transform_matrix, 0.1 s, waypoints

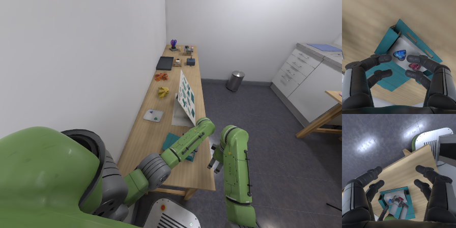R 419 -94 97, 0 0 -100, -98 18 0, 72, tips 18 -44 146, 18 44 146, -18 44 147, -18 -44 147. L 482 83 33, 0 26 -97, -75 -64 -18, 28, tips 18 22 131, 18 -22 131, -18 -22 131, -18 22 130. Base. Head 24 47. Camera 105 32 733, 62 28 -73, 41 -91 0
right matrix: -0.182 -0.983 0.001 0.419 -0.983 0.182 -0.002 -0.094 0.002 -0.001 -1.000 0.097; gripper: 0.072; thumb: 0.018 -0.044 0.146; index: 0.018 0.044 0.146; middle: -0.018 0.044 0.147; ring: -0.018 -0.044 0.147
left matrix: 0.662 -0.749 0.004 0.482 -0.724 -0.638 0.261 0.083 -0.192 -0.176 -0.965 0.033; gripper: 0.028; thumb: 0.018 0.022 0.131; index: 0.018 -0.022 0.131; middle: -0.018 -0.022 0.131; ring: -0.018 0.022 0.130
base: 0.000 0.000 0.000
head: 0.424 0.824

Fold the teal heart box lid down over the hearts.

right matrix: -0.182 -0.983 0.001 0.419 -0.983 0.182 -0.002 -0.093 0.002 -0.001 -1.000 0.097; index: 0.018 0.045 0.146; middle: -0.018 0.045 0.147; ring: -0.018 -0.045 0.147
left matrix: 0.660 -0.751 0.004 0.482 -0.725 -0.636 0.264 0.082 -0.196 -0.177 -0.964 0.038; gripper: 0.027; thumb: 0.018 0.023 0.131; middle: -0.018 -0.022 0.130
head: 0.416 0.823
